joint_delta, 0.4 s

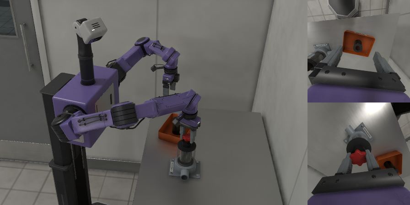R joints 118 5 64 73 -28 -93 13, 526 28 196, 0 0 -100, -96 29 0, 42. L joints 134 80 69 131 -24 -128 94, 357 293 251, 0 0 -100, 6 100 0, 94. Torso joints 818. Base. Camera 776 -1259 1238, -26 80 -55, 95 32 2

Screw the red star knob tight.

R557465416500572559850490 L499500500500498501499500 B500500500
